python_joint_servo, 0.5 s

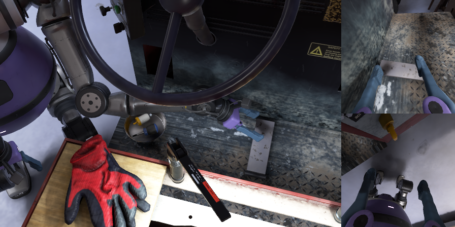R joints 77 16 -82 104 -101 98 -94, 404 -15 284, 0 0 -100, 0 -100 0, 100. L joints 45 -4 71 74 148 36 -4, 537 675 147, 46 67 -59, 87 -48 13, 79. Torso joints 6. Camera 1001 179 1217, -50 22 -84, 48 87 -5
right.servo_j([1.350, 0.275, -1.423, 1.813, -1.758, 1.704, -1.632])
right.gripper.move(0.100)
left.servo_j([0.777, -0.068, 1.247, 1.299, 2.577, 0.624, -0.073])
left.gripper.move(0.079)
torso.move(0.006)

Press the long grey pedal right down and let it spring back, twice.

right.servo_j([1.349, 0.276, -1.424, 1.814, -1.758, 1.704, -1.632])
left.servo_j([0.791, -0.103, 1.238, 1.353, 2.552, 0.654, -0.069])
left.gripper.move(0.080)
